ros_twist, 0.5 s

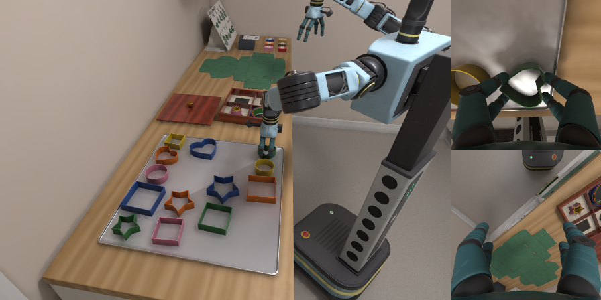R 540 -179 1161, 0 0 -100, 0 100 0, 112, tips 19 -66 131, 19 66 131, -19 66 131, -19 -66 131. L 282 356 881, 0 0 -100, 61 -79 0, 52, tips 19 34 131, 19 -34 131, -19 -34 131, -19 34 131. Base. Camera -300 1040 1589, 61 -49 -63, -63 -77 0

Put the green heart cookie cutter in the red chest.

right_twist: {linear: {x: 0.000, y: 0.000, z: 0.000}, angular: {x: 0.00, y: 0.00, z: 0.00}}
right_gripper: {position: 0.112}
right_thumb: {thumb_x: 0.000, thumb_y: 0.000, thumb_z: 0.000}
right_index: {index_x: 0.000, index_y: 0.000, index_z: 0.000}
right_middle: {middle_x: 0.000, middle_y: 0.000, middle_z: 0.000}
right_ring: {ring_x: 0.000, ring_y: 0.000, ring_z: 0.000}
left_twist: {linear: {x: 0.001, y: 0.001, z: 0.033}, angular: {x: 0.00, y: 0.00, z: 0.00}}
left_gripper: {position: 0.037}
left_thumb: {thumb_x: 0.000, thumb_y: -0.001, thumb_z: 0.000}
left_index: {index_x: 0.000, index_y: 0.003, index_z: -0.002}
left_middle: {middle_x: 0.000, middle_y: 0.003, middle_z: -0.002}
left_ring: {ring_x: 0.000, ring_y: -0.003, ring_z: -0.001}
cmd_vel: {linear: {x: 0.000, y: 0.000}, angular: {z: 0.000}}
